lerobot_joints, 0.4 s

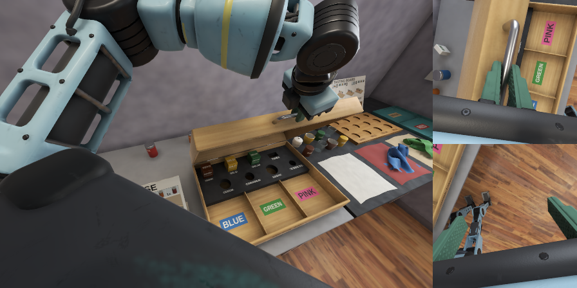R joints -14 127 26 94 124 -87 19, 408 -433 1238, 0 0 -100, 0 -100 0, 110. L joints 131 13 -103 95 92 -72 34, 491 -15 1237, 52 -10 -85, -67 -67 -32, 12. Torso joints 516. Base. Head 26 43. Camera 87 37 1446, 66 32 -68, 43 -90 0
{"right_j1.pos": -14.1, "right_j2.pos": 127.2, "right_j3.pos": 26.1, "right_j4.pos": 93.9, "right_j5.pos": 124.1, "right_j6.pos": -87.2, "right_j7.pos": 18.6, "right_grip.pos": 100, "left_j1.pos": 130.8, "left_j2.pos": 12.9, "left_j3.pos": -102.7, "left_j4.pos": 94.6, "left_j5.pos": 91.7, "left_j6.pos": -71.9, "left_j7.pos": 33.6, "left_grip.pos": 11, "t1.pos": 515.6, "forward.pos": 0.0, "left.pos": 0.0, "turn_left.pos": 0.0, "pan.pos": 25.7, "tilt.pos": 43.1}

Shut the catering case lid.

{"right_j1.pos": -14.4, "right_j2.pos": 127.2, "right_j3.pos": 26.1, "right_j4.pos": 93.5, "right_j5.pos": 124.1, "right_j6.pos": -87.2, "right_j7.pos": 18.3, "right_grip.pos": 100, "left_j1.pos": 129.1, "left_j2.pos": 8.3, "left_j3.pos": -102.6, "left_j4.pos": 96.5, "left_j5.pos": 90.3, "left_j6.pos": -71.3, "left_j7.pos": 40.3, "left_grip.pos": 0, "t1.pos": 515.7, "forward.pos": 0.2, "left.pos": -0.1, "turn_left.pos": 0.0, "pan.pos": 25.7, "tilt.pos": 43.1}
